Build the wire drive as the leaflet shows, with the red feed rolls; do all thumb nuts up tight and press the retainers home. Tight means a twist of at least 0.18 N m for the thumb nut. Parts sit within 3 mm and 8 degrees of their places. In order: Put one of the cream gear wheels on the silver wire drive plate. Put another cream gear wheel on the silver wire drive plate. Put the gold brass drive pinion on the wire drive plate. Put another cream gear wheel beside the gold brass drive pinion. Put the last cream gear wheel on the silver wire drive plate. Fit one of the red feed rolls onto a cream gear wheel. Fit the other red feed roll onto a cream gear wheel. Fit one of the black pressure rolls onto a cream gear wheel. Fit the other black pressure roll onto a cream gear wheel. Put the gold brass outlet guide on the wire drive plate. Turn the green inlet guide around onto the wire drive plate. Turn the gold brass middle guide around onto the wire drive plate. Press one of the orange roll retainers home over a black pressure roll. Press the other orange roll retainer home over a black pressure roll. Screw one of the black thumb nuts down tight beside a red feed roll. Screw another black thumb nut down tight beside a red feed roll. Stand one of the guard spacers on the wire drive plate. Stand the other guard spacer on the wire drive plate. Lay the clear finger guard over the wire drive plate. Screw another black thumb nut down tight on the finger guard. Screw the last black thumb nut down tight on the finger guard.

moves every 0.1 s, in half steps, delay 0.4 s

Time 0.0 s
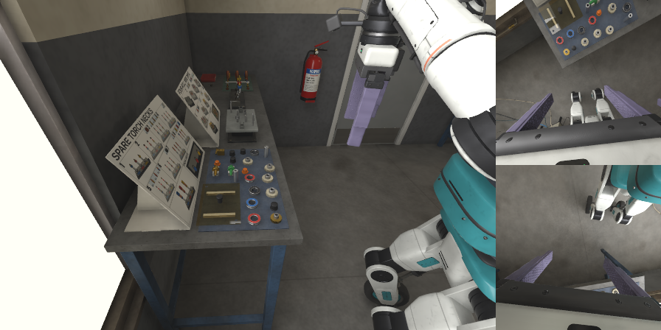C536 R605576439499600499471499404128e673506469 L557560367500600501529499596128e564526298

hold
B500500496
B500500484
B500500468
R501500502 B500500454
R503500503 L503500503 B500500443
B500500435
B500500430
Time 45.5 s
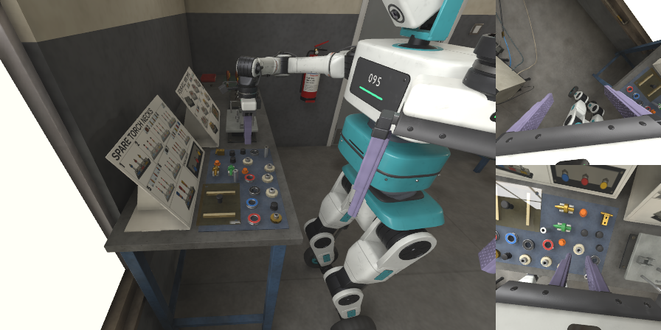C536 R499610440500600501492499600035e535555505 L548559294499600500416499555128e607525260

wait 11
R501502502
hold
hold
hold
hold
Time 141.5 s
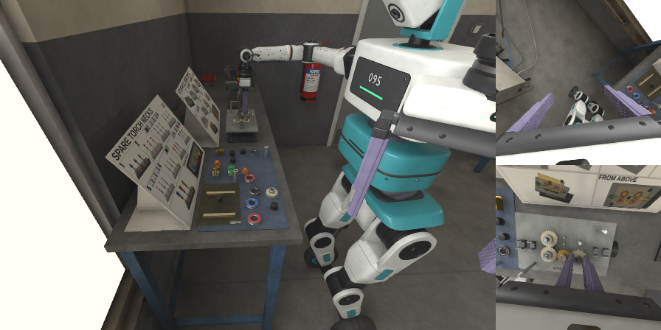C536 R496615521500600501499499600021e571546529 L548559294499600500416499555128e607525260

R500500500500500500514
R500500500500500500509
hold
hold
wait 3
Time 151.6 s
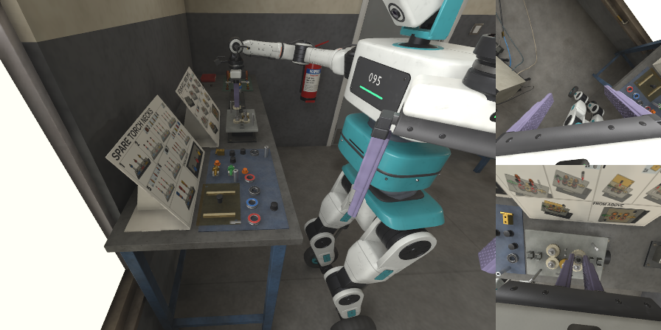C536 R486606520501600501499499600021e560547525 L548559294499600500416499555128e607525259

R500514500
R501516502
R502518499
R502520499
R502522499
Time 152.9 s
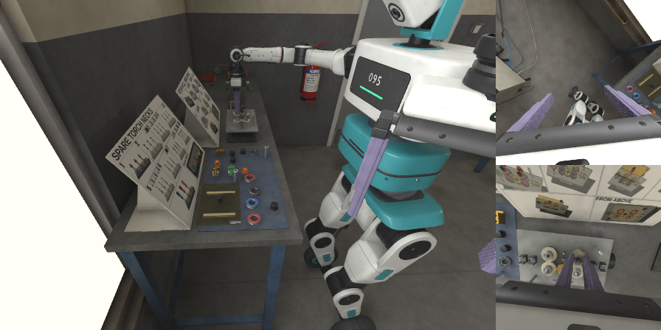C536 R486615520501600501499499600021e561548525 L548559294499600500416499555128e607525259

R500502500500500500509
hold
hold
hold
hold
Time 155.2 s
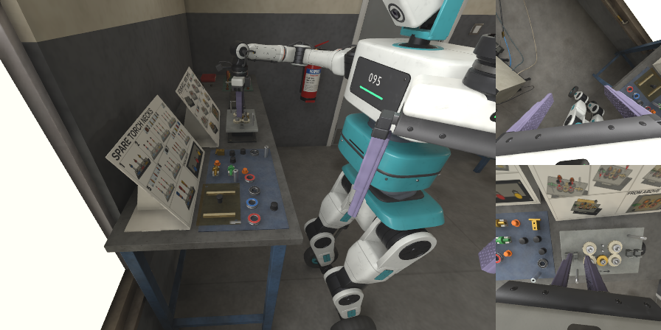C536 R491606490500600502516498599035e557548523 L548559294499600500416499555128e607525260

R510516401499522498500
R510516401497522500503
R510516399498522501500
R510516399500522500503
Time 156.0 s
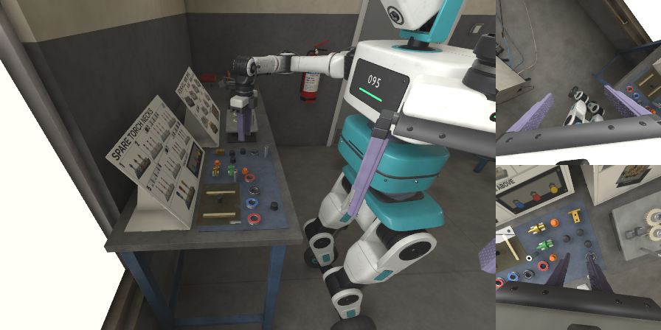C536 R496612446501600501546499589042e538554508 L548559294499600500416499555128e607526260

R511524434497514500500e478510451
R505532447500510500500
R503546466500506500500
R500558484498504501500
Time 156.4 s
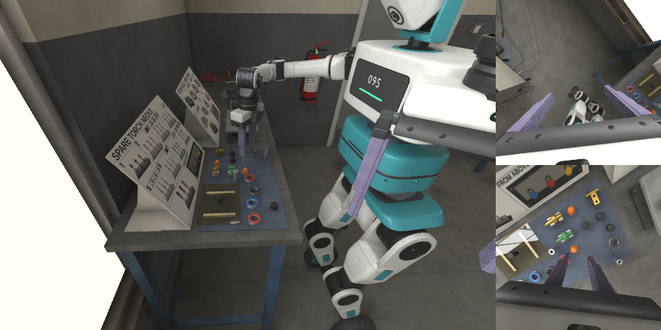C536 R499615425501600502560498580045e528558493 L548559294499600500416500555128e607526260

R499552496
R500542500
R500532500
R500528500
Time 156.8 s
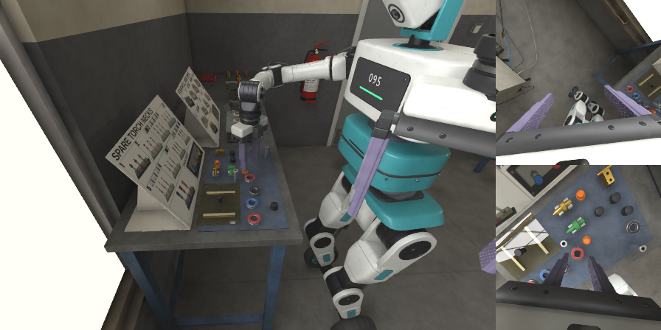C536 R500622413501600502567498575049e524562484 L548559294499600500416499555128e607525260

R500520500
R502516499
R502508499
hold
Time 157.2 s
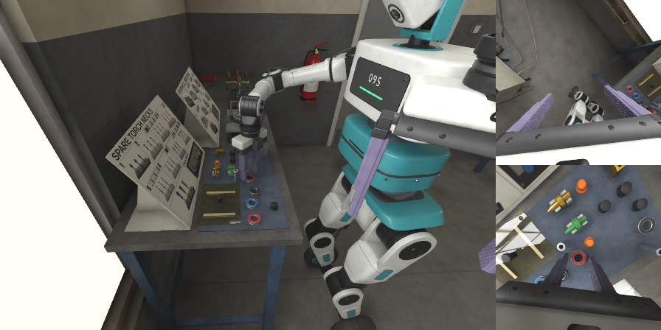C536 R500632413501600501567499574049e525566484 L548559294499600500416499555128e607525260

R500500500
R500500500500500500494
hold
hold
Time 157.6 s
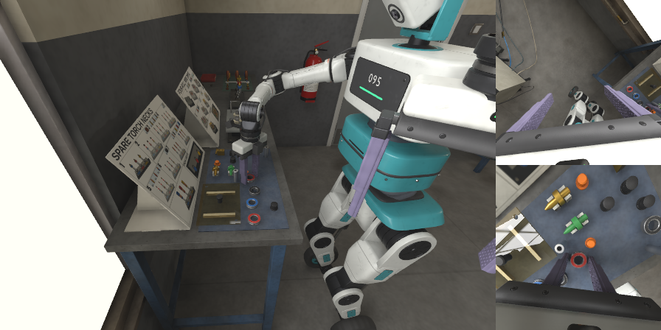C536 R500636413501600501567499574049e526568484 L548559294499600500416499555128e607525260

hold
R500500500500500500494
hold
R500500500500500500494
hold
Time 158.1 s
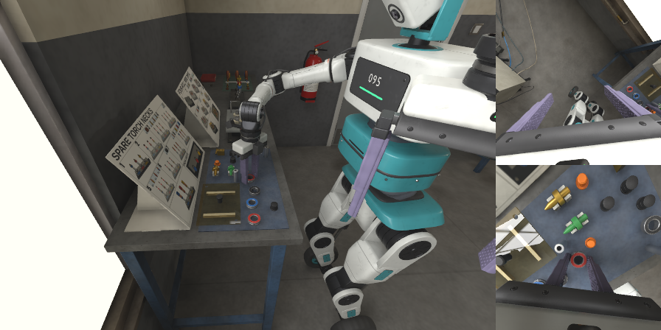C536 R501636413501600501567499574043e526568484 L548559294499600500416499555128e607525260

hold
hold
R498494501
R498486501
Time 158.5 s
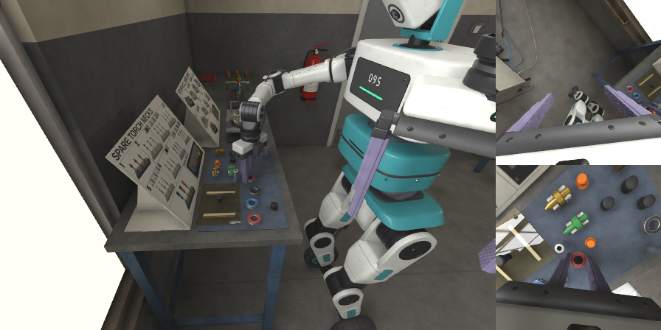C536 R501636413501600501567499574038e526568484 L548559294499600500416499555128e607525260

R500474500
R504462499
R506448501
R502436506
R498426520
R493426539
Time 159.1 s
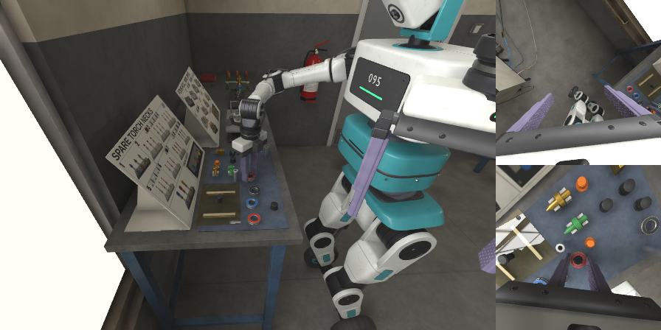C536 R500633413501600500567499574038e525566484 L548559294499600500416499555128e607525260

R491446564
R487470588
R486484599
R488488603
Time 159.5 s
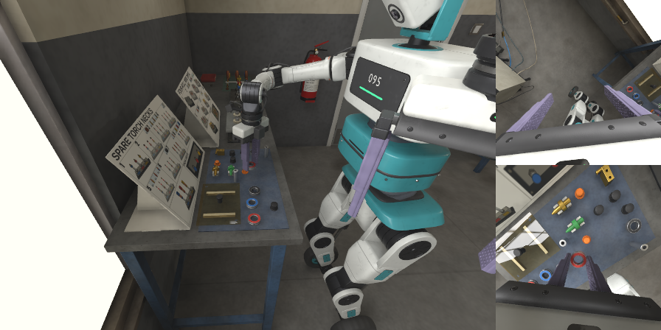C536 R501620414500600500567499574038e524561486 L548559294499600500416499555128e607525260

R490488601
R490486601
R487486598
R486486597
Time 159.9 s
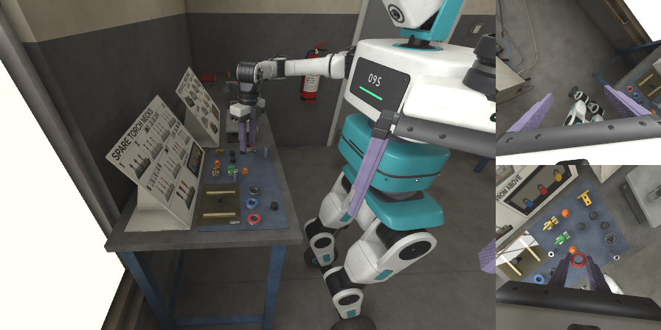C536 R498611432501600500567499574038e531556499 L548559294499600500416499555128e607525260

R488488595
R490492599
R490492599
R490492599
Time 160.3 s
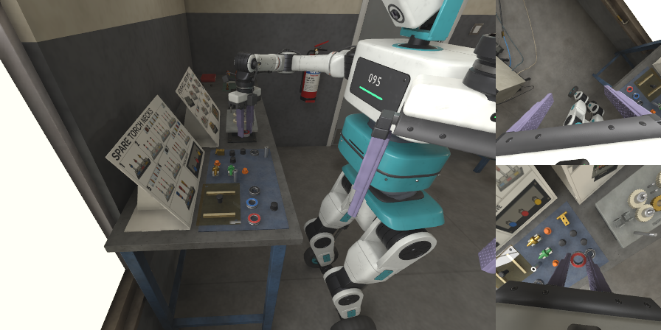C536 R496608454501600500567499574038e542553512 L548559294499600500416499555128e607525260

R496494599
R501496600
R507498603
R511498602
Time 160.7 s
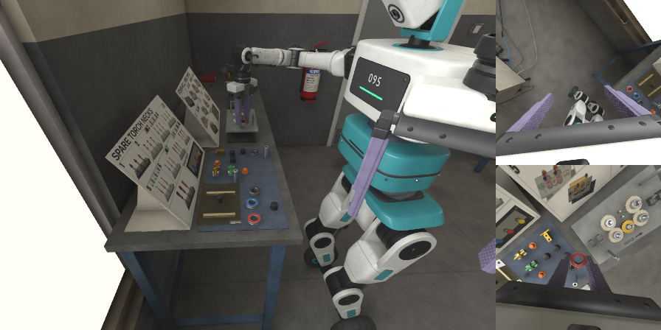C536 R493606475501600500567499574038e553550521 L548559294499600500416499555128e607525260

R512500594
R510500582
R508500566
R505500553
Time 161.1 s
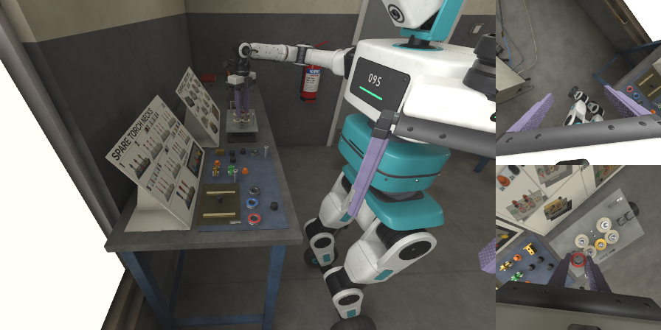C536 R493605497501600500567499574038e562548526 L548559294499600500416499555128e607525260

R504506536
R502514522
R500516510
R500514503
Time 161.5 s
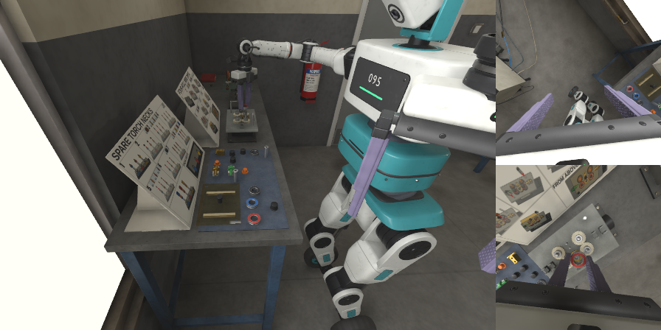C536 R495605515501600500567499574038e569546529 L548559294499600500416499555128e607525260

R500508500
hold
hold
R500502500
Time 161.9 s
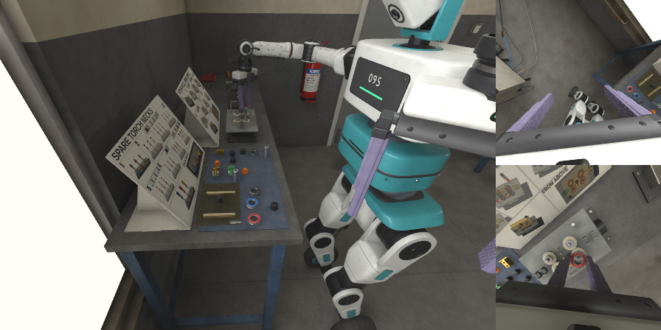C536 R495608521501600500567499574038e570546529 L548559294499600500416499555128e607525260

R502506499
R502512499
R503514500
R500514500
R499514498
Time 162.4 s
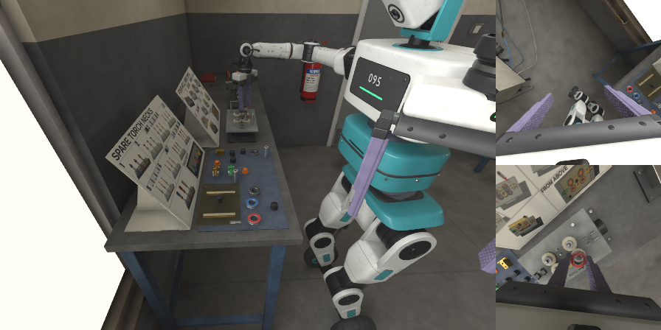C536 R495609521501600501567499574038e570546529 L548559294499600500416499555128e607525260

R499514498
R500514500
R500512500
R500508500
